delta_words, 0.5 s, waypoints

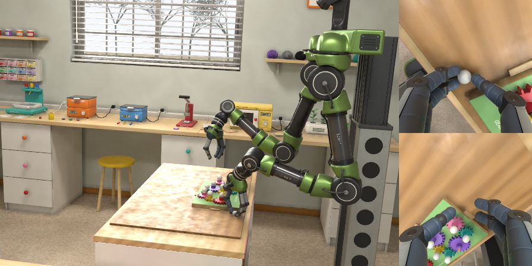R 92 538 2130, 0 100 0, 78 0 62, 28, tips 0 -23 145, 12 22 146, -12 22 147. L 169 648 1694, 0 100 0, -72 0 69, 16, tips 0 17 146, 12 -16 147, -12 -15 147. Base. Camera 1434, 1 20 98, 100 -4 0

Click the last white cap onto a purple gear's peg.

R right 0 tipaway 0 open 1t500499500i500500500m500500500 L up 22 away 8 cw 2 close 16t500485494i500512496m500513495 B500500500
